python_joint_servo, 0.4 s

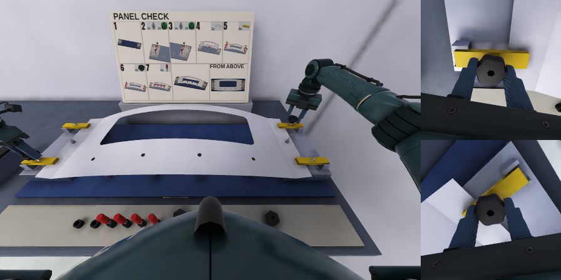R joints 84 35 -78 44 80 -92 -143, 614 -367 112, 0 -1 -100, -47 -88 0, 35. L joints 80 79 -82 65 89 -88 155, 413 621 112, 0 -1 -100, -19 -98 1, 35. Torso joints 360. Base. Head 0 46. Camera 110 0 494, 70 0 -72, 0 -100 0
right.servo_j([1.459, 0.611, -1.366, 0.771, 1.400, -1.599, -2.501])
right.gripper.move(0.035)
left.servo_j([1.404, 1.386, -1.426, 1.139, 1.562, -1.537, 2.700])
left.gripper.move(0.035)
torso.move(0.360)
base.move(0.000, 0.000, 0.000)
head.move(0.000, 0.798)

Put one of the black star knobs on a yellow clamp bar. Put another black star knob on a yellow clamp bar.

right.servo_j([1.438, 0.620, -1.364, 0.785, 1.397, -1.583, -2.496])
right.gripper.move(0.000)
left.servo_j([1.383, 1.389, -1.432, 1.147, 1.570, -1.512, 2.704])
left.gripper.move(0.000)
